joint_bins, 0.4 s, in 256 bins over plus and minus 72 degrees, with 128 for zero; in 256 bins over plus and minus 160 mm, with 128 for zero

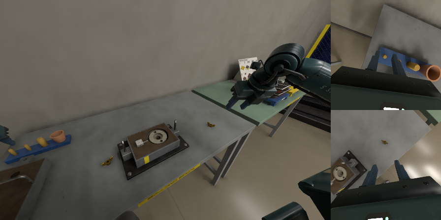R joints 86 87 -60 121 -96 95 49, 403 -413 242, 42 -12 -90, -29 -96 -1, 48. L joints 58 48 -28 55 -135 78 11, 617 556 86, 43 17 -89, 37 -93 0, 34. Torso joints 378. Base. Camera 115 -25 476, 80 -24 -55, -28 -96 0

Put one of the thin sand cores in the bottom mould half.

128 128 128 128 128 128 128 111 125 127 128 126 128 124 128 79 128 128 128 128
